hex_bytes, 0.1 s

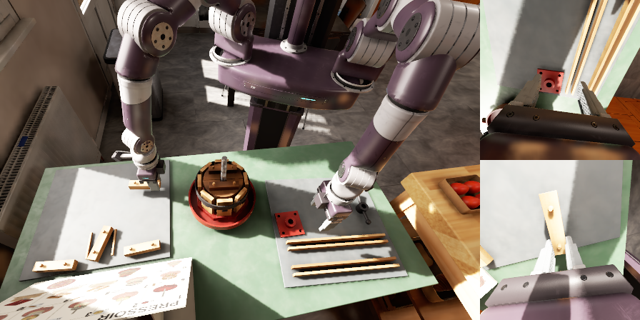R -230 707 417, 0 100 0, -7 0 100, 23. L 295 629 287, 0 100 0, 12 0 -99, 70. Base. Camera 760, 7 80 60, 100 -9 0

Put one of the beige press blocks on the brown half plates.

8018027F5800800800FFF800800800800800800413800800800
